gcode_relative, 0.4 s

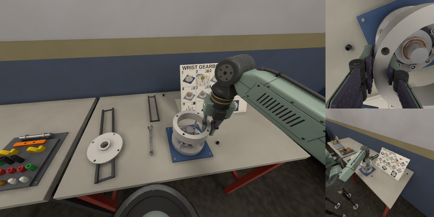R 491 -234 124, 0 0 -100, 35 94 0, 17. Base. Head -8 42. Camera 239 -12 487, 73 -10 -67, -14 -99 0

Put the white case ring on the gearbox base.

G91 G1 X0.4 Y-0.5 Z-9.4 A0.9 B-0.5 C-0.3 S0.2
